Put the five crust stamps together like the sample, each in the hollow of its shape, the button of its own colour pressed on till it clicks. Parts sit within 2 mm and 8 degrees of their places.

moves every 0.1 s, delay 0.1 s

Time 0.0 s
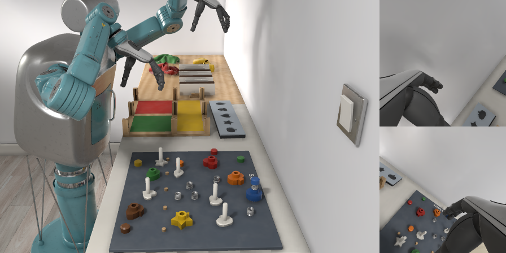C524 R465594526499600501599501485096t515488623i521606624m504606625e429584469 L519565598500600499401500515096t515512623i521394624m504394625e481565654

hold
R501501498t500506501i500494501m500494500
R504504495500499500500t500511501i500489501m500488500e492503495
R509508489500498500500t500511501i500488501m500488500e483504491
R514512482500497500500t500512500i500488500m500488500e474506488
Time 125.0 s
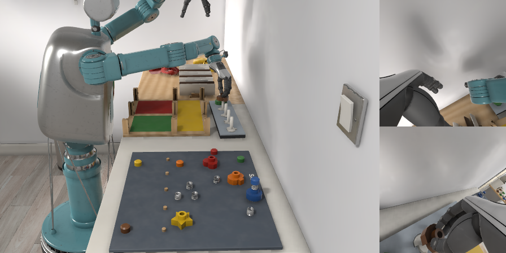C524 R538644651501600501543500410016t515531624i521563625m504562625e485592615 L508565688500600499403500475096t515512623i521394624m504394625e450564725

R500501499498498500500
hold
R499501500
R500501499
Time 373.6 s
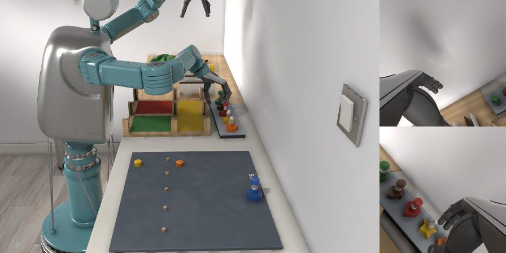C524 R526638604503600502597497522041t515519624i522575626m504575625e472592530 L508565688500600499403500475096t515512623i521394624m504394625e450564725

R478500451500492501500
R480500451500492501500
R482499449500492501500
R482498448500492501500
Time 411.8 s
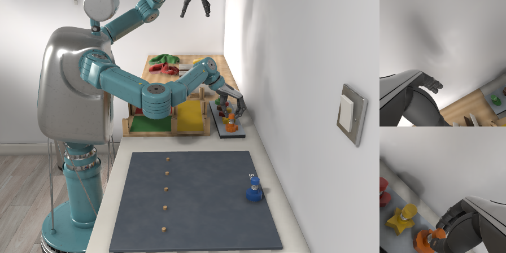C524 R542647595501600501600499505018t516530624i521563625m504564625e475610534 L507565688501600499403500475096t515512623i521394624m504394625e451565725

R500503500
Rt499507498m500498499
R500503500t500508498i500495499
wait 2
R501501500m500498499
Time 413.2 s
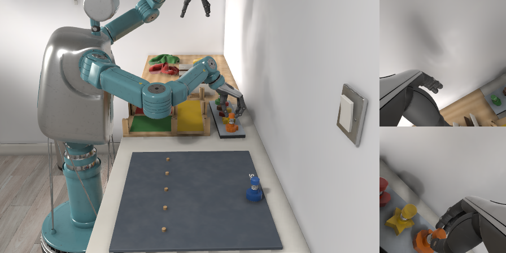C524 R542647595501600499600499505018t515530624i521562625m504564625e475610535 L508565688500600499403500475096t515512623i521394624m504394625e451565725

R500500501499500500500
hold
hold
hold
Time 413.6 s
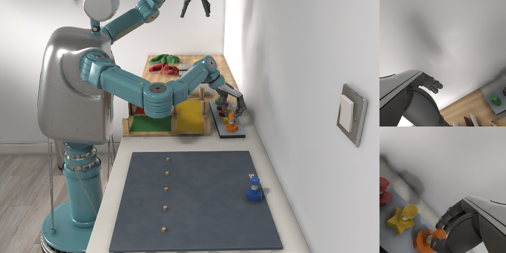C524 R542647596501600497600499505018t515530624i521562625m504564625e476610536 L508565688500600499403500475096t515512623i521394624m504394625e451565725

R501500500500500501500
R501501500
R501501500501501501500
R500501500501501501500
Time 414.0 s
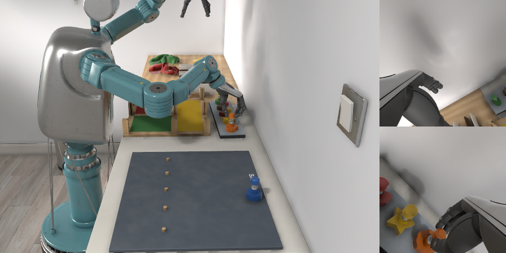C524 R542647596500600498600500505018t515530624i521562625m504564625e476610536 L508565688500600499403500475096t515512623i521394624m504394625e451565725

hold
R500501500500500501500
hold
hold
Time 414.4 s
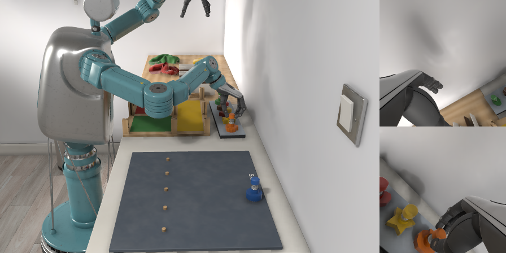C524 R542647595498600498600502504018t515530624i521562625m504564624e476610536 L508565688500600499403500475096t515512623i521394624m504394625e451565725

hold
R500500500
hold
R500501499
R500502499
hold
R501501500t501506499m500498500
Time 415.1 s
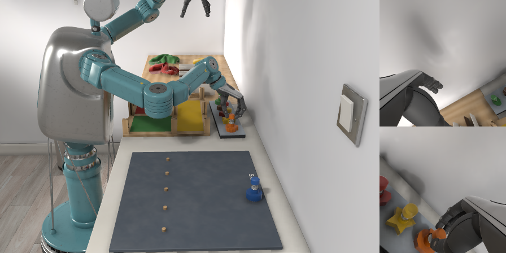C524 R542648595498600498600502505018t515530624i521562625m504564624e476610536 L508565688500600499403500475096t515512623i521394624m504394625e451565725

hold
R500501500
R499502500
hold
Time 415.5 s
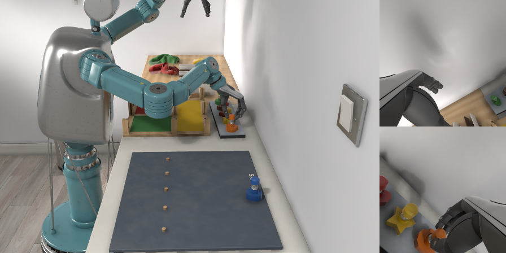C524 R542648595498600498600502504018t515530624i521563625m504564625e476610536 L508565688500600499403500475096t515512623i521394624m504394625e451565725

R500501500
R500502500t501505499
Rt501504499i499497499
hold
Rt501505499
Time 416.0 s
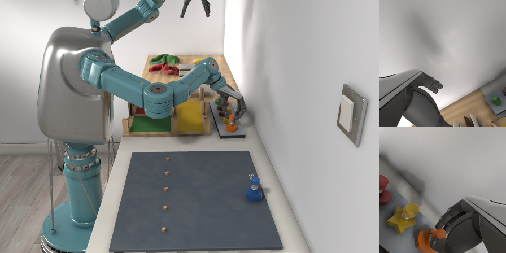C524 R542648595499600498600502505018t515530624i521563625m504564625e476611536 L507565688501600499403500475096t515512623i521394624m504394625e451565725

Rt501506498i500496499
Rt501508498i500495499m501498499
Rt500504499i500498499m500499499
Rt500499500i499500500m499500500
Ri500501500m500501500
Rt500498500i500502500m500502500
Rt500498500i500503500m500503500
Rt500497500i500503500m500503500
Rt500492500i500509500m500508500
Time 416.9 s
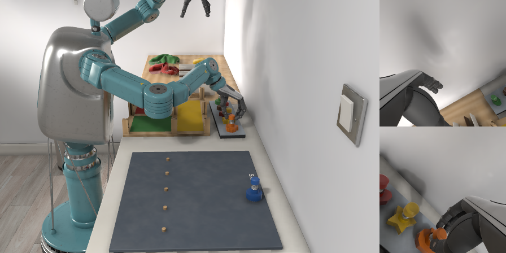C524 R542649595498600498600502504023t515528624i521565625m504566625e476611536 L508565688500600499403500475096t515512623i521394624m504394625e451565725

Rt500491500i500509500m500509500
hold
hold
hold
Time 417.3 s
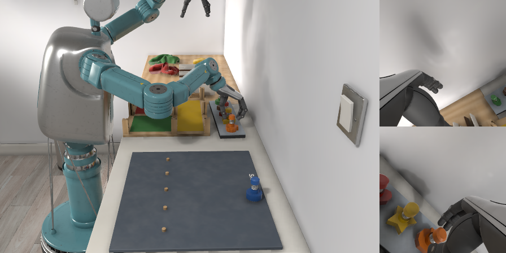C524 R542649595498600498600502504040t515519624i521574625m504575625e476611536 L508565688500600499403500475096t515512623i521394624m504394625e451565725

Ri500501500
R500498500
R500496500
R500493500
R500489501e500493501
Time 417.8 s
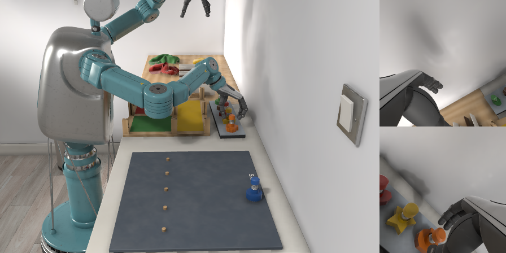C524 R542648595498600498600502504042t515518624i521575625m504575625e476610536 L508565688500600499403500475096t515512623i521394624m504394625e451565725

R500485501
R500484500
R500488500
R502492500
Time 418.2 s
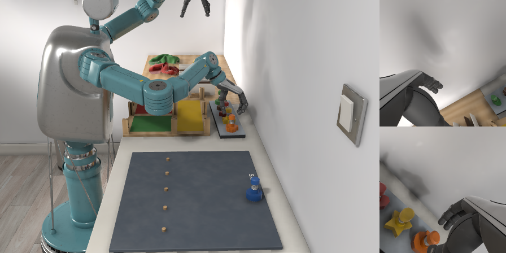C524 R542642595499600498600502504042t515518624i521575625m504575625e476607537 L507565688501600499403500475096t515512623i521394624m504394625e450564725

R501495500
hold
hold
hold
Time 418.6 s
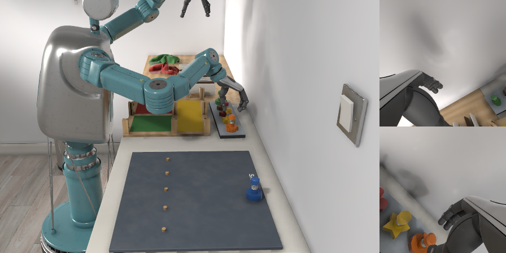C524 R542640595498600498600502505042t515518624i521575625m504575625e477607537 L508565688500600499403500475096t515512623i521394624m504394625e450564725

R500497499t500494500i500506500m500506500
R500492500t500488500i500511500m500511500
R499486500t500484500i500516500m501516500
R497481500t500482500i500517500m501518500
R491477495t500484500i500517500m500518500
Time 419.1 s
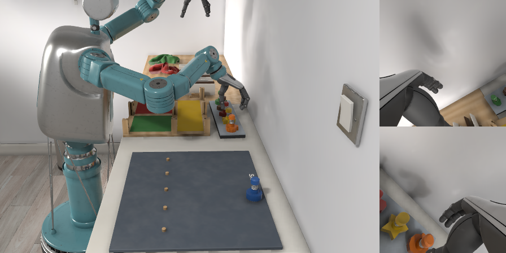C524 R542636595498600498600502504068t515506624i521589626m504588625e477605537 L508565688500600499403500475096t515512623i521394624m504394625e450564725

R484476489501499499500t500485498m500515500
R477477483501498499500i500507499
R472478480501497499500t500495499i500504499
R471480480501497499500
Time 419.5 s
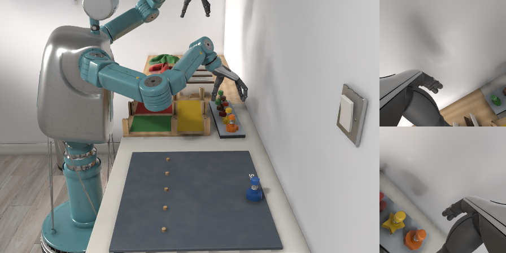C524 R535626590500600499600500506096t515489623i521603625m504606625e471602530 L508565688500600499403500475096t515512623i521394624m504394625e450564725

R473481481501498499500
R478484485501498499500
R483487488
R488492492500499500500
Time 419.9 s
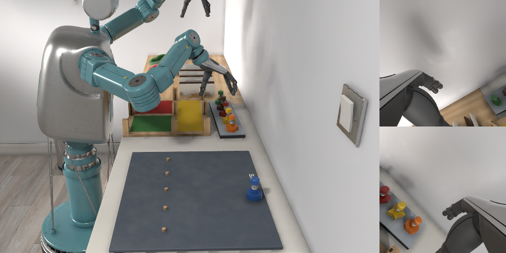C524 R525619583502600501599498510096t515488623i521604625m504606625e463599522 L508565688500600499403500475096t515512623i521394624m504394625e450564725

R492495495
R496498498
R499499499
hold
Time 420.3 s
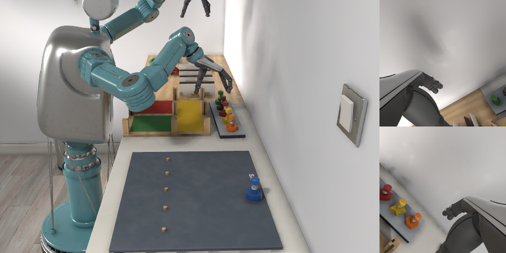C524 R522617581502600501599498510096t515488623i521604625m504606625e461598521 L508565688500600499403500475096t515512623i521394624m504394625e450564725

hold
hold
hold
hold
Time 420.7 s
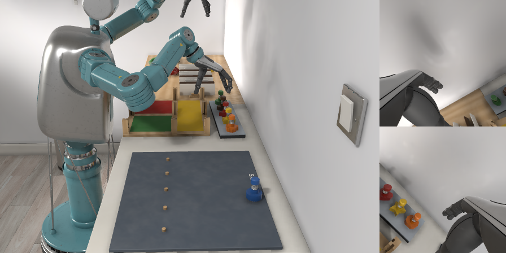C524 R522617581502600501599498510096t515488623i521604625m504606625e461598521 L508565688500600499403500475096t515512623i521394624m504394625e450564725

hold
hold
hold
hold
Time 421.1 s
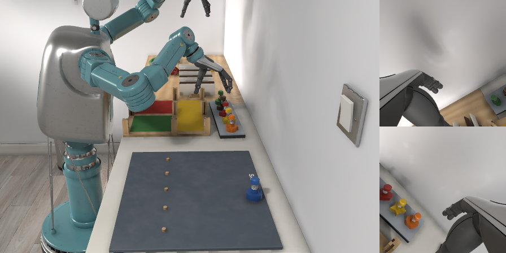C524 R522617581502600501599498510096t515488623i521604625m504606625e461598521 L508565688500600499403500475096t515512623i521394624m504394625e450564725

done
